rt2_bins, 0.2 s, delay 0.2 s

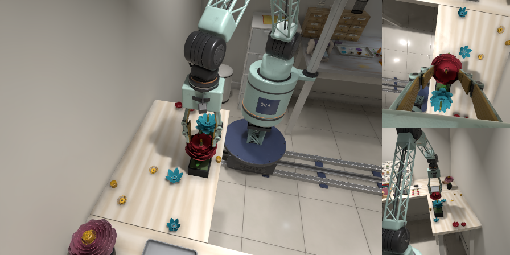R 727 -302 185, 0 0 -100, 2 -100 0, 84. Base. Camera 1278 -208 788, -69 -17 -70, -23 97 0

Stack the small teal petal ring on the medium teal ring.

0 128 128 130 128 128 128 135 128 128 128
